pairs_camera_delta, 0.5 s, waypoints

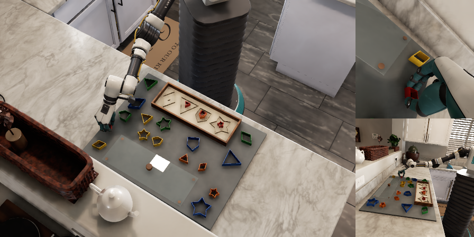R -318 37 1865, -1 53 85, -48 74 -47, 17, tips 15 28 125, 24 59 126, 6 61 125, -10 40 66, -21 39 59. Base. Camera 1642, 1 -53 -85

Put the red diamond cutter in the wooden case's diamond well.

position x=+6 y=-18 z=-27 rotation rx=-0.4 ry=-1.1 rz=-2.0 grip=-16 thumb thumb_x=+1 thumb_y=+12 thumb_z=-3 index index_x=-1 index_y=-7 index_z=-2 middle middle_x=-1 middle_y=-5 middle_z=-2 ring ring_x=+0 ring_y=+0 ring_z=-4 little little_x=+0 little_y=+1 little_z=-3 | base forward=+0 left=+0 turn_left=+0.0
